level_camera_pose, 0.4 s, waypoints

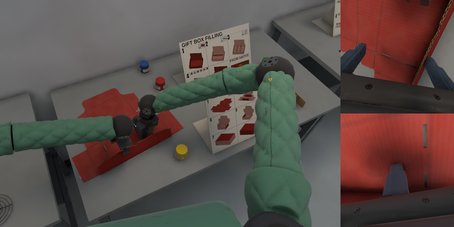R -93 1062 671, -17 98 -12, 79 21 58, 0. L -188 990 601, -19 94 29, 52 35 -78, 110. Base. Camera 1076, 3 80 61, 100 -4 0
R477765418483598488579521558000 L453748400481594529552535422110 B500500500

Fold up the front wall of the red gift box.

R478770417484598487579521558000 L452748401481594529552535422110
